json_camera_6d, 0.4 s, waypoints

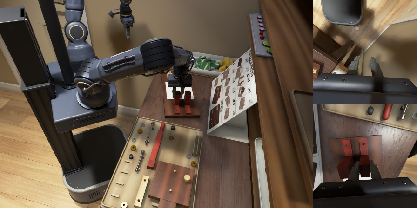R 106 -42 1114, -3 71 70, -100 0 -5, 25. L -181 -428 1379, -3 72 70, -39 -65 65, 30. Base. Camera 1601, 3 -71 -70
{"right": {"position": [0.106, -0.042, 1.114], "rotation": [0.041, 0.704, -0.709, -0.999, 0.005, -0.054], "gripper": 0.025}, "left": {"position": [-0.181, -0.428, 1.379], "rotation": [-0.920, 0.251, -0.302, -0.392, -0.649, 0.652], "gripper": 0.030}, "base": [0.000, 0.000, 0.000]}

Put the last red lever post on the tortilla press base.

{"right": {"position": [0.105, -0.041, 1.114], "rotation": [0.041, 0.705, -0.708, -0.999, 0.005, -0.053], "gripper": 0.038}, "left": {"position": [-0.181, -0.428, 1.379], "rotation": [-0.919, 0.252, -0.303, -0.392, -0.653, 0.648], "gripper": 0.030}, "base": [0.000, 0.000, 0.000]}
